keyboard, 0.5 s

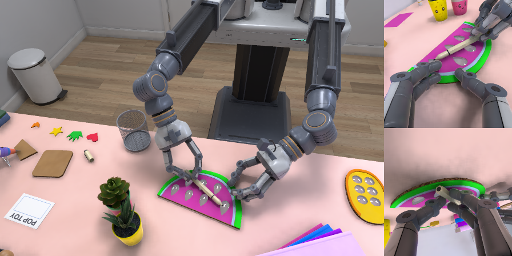R -24 578 366, 37 76 -53, 91 -21 35, 2, tips 0 -11 146, 12 10 147, -12 6 146. L 88 581 327, -80 49 -34, -25 24 94, 21, tips 0 19 145, 12 -18 147, -12 -19 147. Camera 606, -3 74 67, 100 4 0

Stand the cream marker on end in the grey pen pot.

R> a3 w24 e7 x2 index 0 -2 -1 middle 0 -3 0 L> z4
